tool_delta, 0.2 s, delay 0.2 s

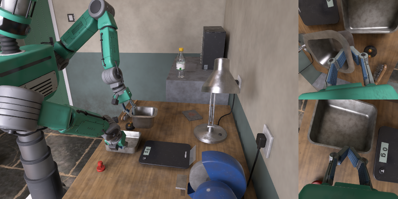R -144 596 807, 12 82 56, 98 -1 -20, 0. L -102 507 955, 38 92 -4, -92 38 10, 4. Base. Camera 642, -1 41 91, 100 4 0

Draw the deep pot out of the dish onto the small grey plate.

R498500504500499500500 L435426532501496489496 B500500500
